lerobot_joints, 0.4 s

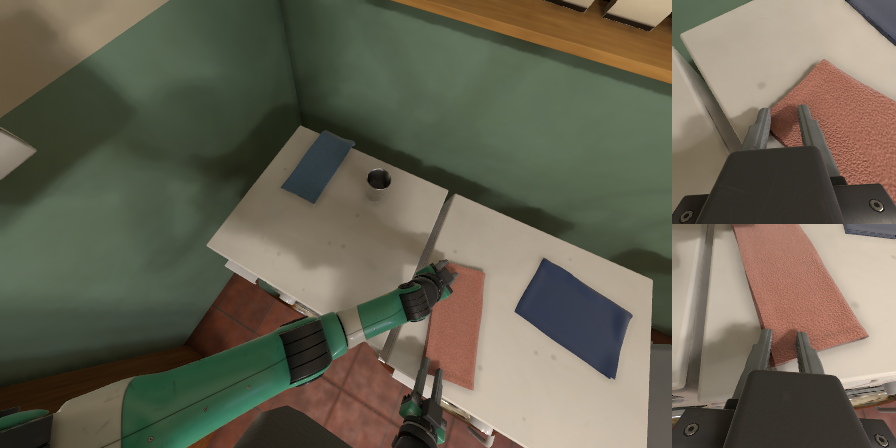R joints 5 -41 133 -8 -41 9, 248 -243 28, 77 -16 -62, -20 -98 0, 26. L joints -41 42 38 -15 -30 19, 502 -201 27, 66 -41 -62, -53 -85 0, 30. Torso joints 308. Base. Camera 249 27 669, 32 18 -93, 48 -88 0
{"right_j1.pos": 5.1, "right_j2.pos": -41.4, "right_j3.pos": 133.4, "right_j4.pos": -7.6, "right_j5.pos": -40.7, "right_j6.pos": 9.4, "right_grip.pos": 33, "left_j1.pos": -41.4, "left_j2.pos": 42.2, "left_j3.pos": 38.2, "left_j4.pos": -15.0, "left_j5.pos": -30.2, "left_j6.pos": 19.0, "left_grip.pos": 38, "t1.pos": 307.8, "forward.pos": 0.0, "left.pos": 0.0, "turn_left.pos": 0.0}

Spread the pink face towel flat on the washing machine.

{"right_j1.pos": 5.2, "right_j2.pos": -41.3, "right_j3.pos": 132.6, "right_j4.pos": -7.6, "right_j5.pos": -40.0, "right_j6.pos": 9.5, "right_grip.pos": 33, "left_j1.pos": -41.4, "left_j2.pos": 42.6, "left_j3.pos": 36.6, "left_j4.pos": -15.5, "left_j5.pos": -29.1, "left_j6.pos": 19.7, "left_grip.pos": 38, "t1.pos": 307.8, "forward.pos": 0.0, "left.pos": 0.0, "turn_left.pos": 0.0}
